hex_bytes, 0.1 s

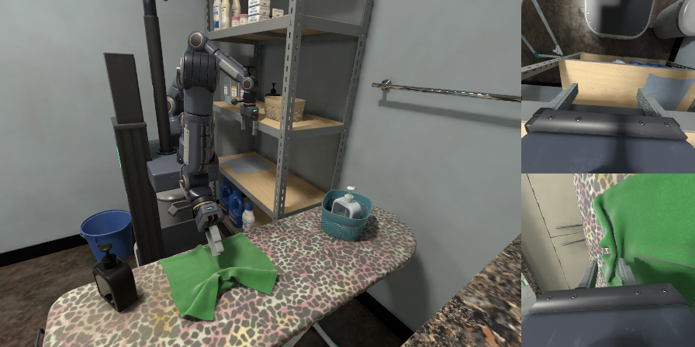R -100 477 537, 39 64 -66, -33 77 55, 38. L -48 305 1238, 0 100 0, -53 0 85, 110. Camera 1197, 2 41 91, 100 -4 0

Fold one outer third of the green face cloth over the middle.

7F57F48147D8803812AEE800800800800800800000
